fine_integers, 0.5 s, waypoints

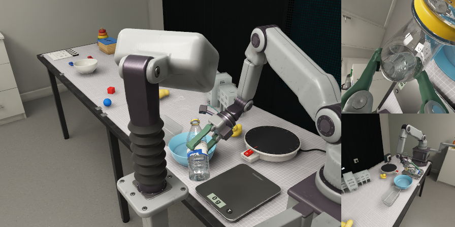R 412 86 875, 4 86 -50, 18 -50 -85, 61. Camera -232 578 1442, 75 -47 -47, -55 -83 -5
41235,8558,87513,-20974,-1623,-1522,6051

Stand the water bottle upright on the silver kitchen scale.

37751,5899,89787,-18732,-7153,-5016,5527
